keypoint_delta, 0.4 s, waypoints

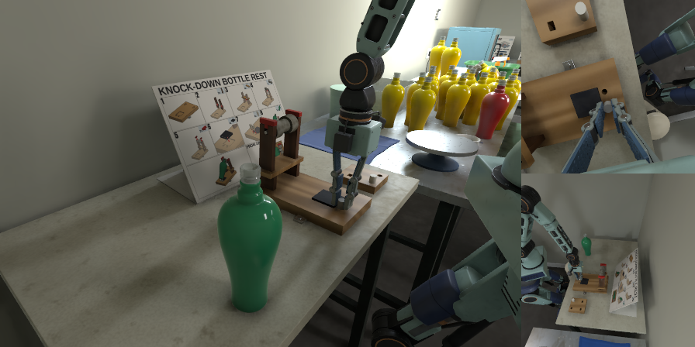R 195 367 617, 1 100 0, 77 -1 -64, 17. Base. Camera 420, 1 45 89, 100 -2 0

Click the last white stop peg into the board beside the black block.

R500498500489500509511500491 B500500500
